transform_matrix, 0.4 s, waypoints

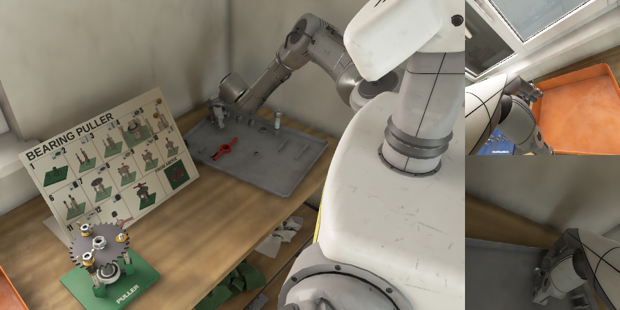R 651 -673 10, 0 0 -100, 76 -65 0, 3, tips 17 37 122, 19 66 123, 7 47 75, -11 43 66. L 596 374 342, 0 0 -100, -99 -11 0, 104, tips 9 10 133, 25 -112 135, 6 -113 135, -11 -113 131. Base. Camera 88 408 854, 33 -70 -63, -91 -42 0
right matrix: 0.647 0.763 0.002 0.651 0.763 -0.647 0.000 -0.673 0.002 0.002 -1.000 0.010; gripper: 0.003; thumb: 0.017 0.037 0.122; index: 0.019 0.066 0.123; middle: 0.007 0.047 0.075; ring: -0.011 0.043 0.066
left matrix: 0.109 -0.994 -0.005 0.596 -0.994 -0.109 0.004 0.374 -0.005 0.004 -1.000 0.342; gripper: 0.104; thumb: 0.009 0.010 0.133; index: 0.025 -0.112 0.135; middle: 0.006 -0.113 0.135; ring: -0.011 -0.113 0.131
base: 0.000 0.000 0.000

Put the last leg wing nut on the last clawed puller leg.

right matrix: 0.536 0.844 0.002 0.632 0.844 -0.536 -0.001 -0.634 0.000 0.002 -1.000 0.049; gripper: 0.000; thumb: 0.017 0.041 0.121; index: 0.019 0.061 0.121; middle: 0.007 0.047 0.071; ring: -0.011 0.045 0.062
left matrix: 0.109 -0.994 -0.005 0.596 -0.994 -0.109 0.004 0.374 -0.004 0.004 -1.000 0.342
